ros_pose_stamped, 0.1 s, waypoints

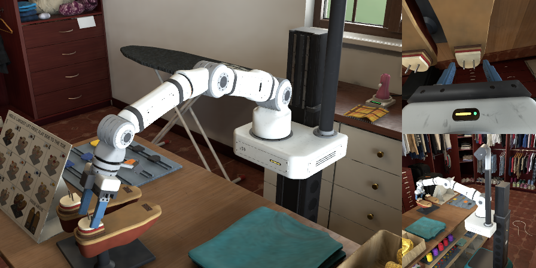R 889 101 178, 42 -6 -91, 12 99 -1, 63. Base. Camera 1305 980 806, -61 -68 -41, -74 68 -2
pose: {position: {x: 0.8894, y: 0.1010, z: 0.1776}, orientation: {x: 0.058, y: 0.975, z: -0.016, w: 0.214}}
gripper: {position: 0.0628}
base: {forward: 0.0000, left: 0.0000, turn_left: 0.000}

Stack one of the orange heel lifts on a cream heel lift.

pose: {position: {x: 0.8758, y: 0.0856, z: 0.2108}, orientation: {x: 0.058, y: 0.975, z: -0.017, w: 0.214}}
base: {forward: 0.0000, left: -0.0001, turn_left: 0.001}
